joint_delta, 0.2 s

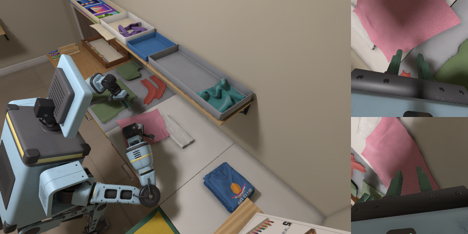R joints 100 40 -51 125 66 -96 -70, 515 -139 857, 40 26 -88, -54 -71 -46, 33. L joints 106 38 -54 105 78 -86 -97, 578 128 860, 26 -41 -87, -34 81 -48, 33. Torso joints 259. Base. Camera 194 -767 1831, 44 49 -75, 77 -64 3

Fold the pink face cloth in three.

R498484504506513464600500 L509496490509511472587500 B500500500
